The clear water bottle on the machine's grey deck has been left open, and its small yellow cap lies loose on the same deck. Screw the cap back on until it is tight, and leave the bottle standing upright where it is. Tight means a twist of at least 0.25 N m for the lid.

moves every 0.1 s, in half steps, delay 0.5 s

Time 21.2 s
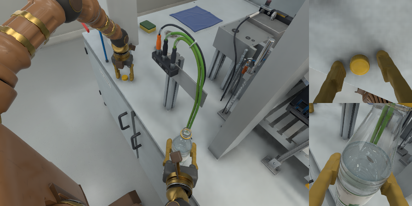C553 R524633307516535592599500483059e555566214 L467657404500600500598500478052e441547354

hold
hold
hold
hold
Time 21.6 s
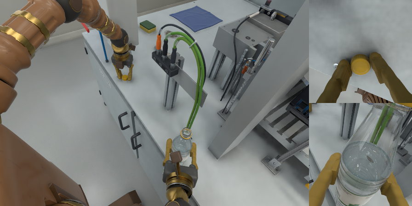C553 R524633308516535592599500483059e555566214 L467657404500600500598500478030e441547354

hold
L498496496
hold
hold
L498466498
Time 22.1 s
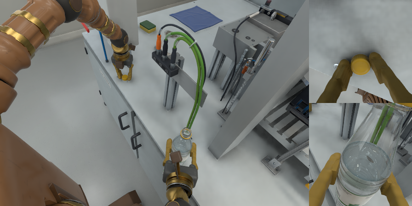C553 R524633308516535592599500483059e555566214 L466657405500600500598500478030e441546354

L496432496500498500500
L490396493500486500500
L479374485500474502500
L467356478498460502500e488404471
L462344468498452502500e484392459
L473344445498448500500
